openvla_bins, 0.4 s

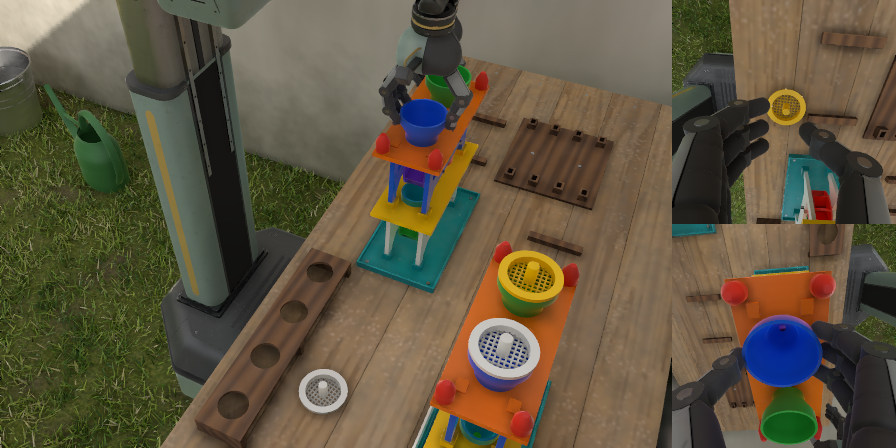R 134 -170 1024, 1 69 72, -90 -31 31, 67, tips 0 -44 145, 23 34 146, 0 41 147, -23 33 147. L 204 -308 1392, 0 68 73, 90 32 -31, 29, tips 0 24 145, 23 -22 147, 0 -22 147, -23 -22 146. Base. Camera 943, -1 -69 -72

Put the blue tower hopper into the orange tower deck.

127 129 129 128 129 130 107 128 112 134 128 137 131 128 137 130 128 138 131 125 141 126 128 128 128 58 128 128 128 128 128 128 128 128 128 128 128 128 128 128 128
